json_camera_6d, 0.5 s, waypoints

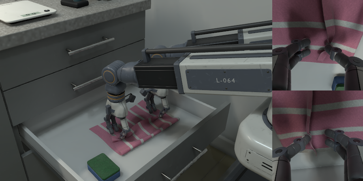R 84 85 1112, 0 86 52, -64 -39 66, 28, tips 0 -23 146, 12 22 146, -12 22 146. L -66 153 1000, 0 86 52, 65 39 -65, 28, tips 0 23 145, 12 -22 147, -12 -22 146. Camera 667, 0 -86 -51
{"right": {"position": [0.084, 0.085, 1.112], "rotation": [-0.765, 0.334, -0.550, -0.644, -0.392, 0.657], "gripper": 0.028, "thumb": [0.000, -0.023, 0.146], "index": [0.012, 0.022, 0.146], "middle": [-0.012, 0.022, 0.146]}, "left": {"position": [-0.066, 0.153, 1.000], "rotation": [0.758, -0.340, 0.557, 0.652, 0.389, -0.651], "gripper": 0.028, "thumb": [0.000, 0.023, 0.145], "index": [0.012, -0.022, 0.147], "middle": [-0.012, -0.022, 0.146]}}

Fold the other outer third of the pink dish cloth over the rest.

{"right": {"position": [0.051, 0.034, 1.139], "rotation": [-0.765, 0.334, -0.550, -0.644, -0.394, 0.656], "gripper": 0.028, "thumb": [0.000, -0.023, 0.146], "index": [0.012, 0.022, 0.146], "middle": [-0.012, 0.023, 0.147]}, "left": {"position": [-0.110, 0.106, 1.017], "rotation": [0.753, -0.344, 0.562, 0.658, 0.386, -0.646], "gripper": 0.028, "thumb": [0.000, 0.023, 0.145], "index": [0.012, -0.022, 0.147], "middle": [-0.012, -0.022, 0.146]}}
